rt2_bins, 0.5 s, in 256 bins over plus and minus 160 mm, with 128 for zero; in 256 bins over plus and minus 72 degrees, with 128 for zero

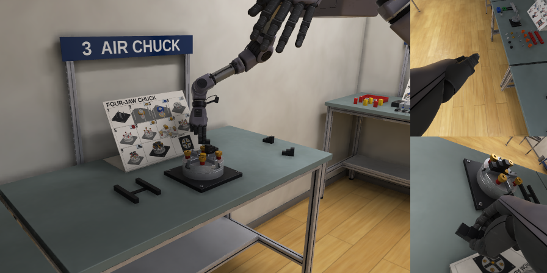R 247 -456 928, -9 -19 -98, 42 88 -21, 16, tips 15 32 124, 22 64 125, 5 63 125, -12 41 57, -27 39 53. L 447 331 1402, -6 -50 -87, -78 -52 35, 29, tips 55 -104 74, 30 -143 97, 5 -154 102, -20 -144 98, -44 -120 88. Base. Camera 879 924 1410, -40 -86 -30, -91 42 1

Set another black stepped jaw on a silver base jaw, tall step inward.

0 128 128 128 128 128 128 252 128 128 128 128 128 128 128 128 128 128 129 127 128 129 128 128 128 128 128 128 128 178 128 128 128 128 128 128 128 128 128 128 128 128 128 128 128 123 145 128
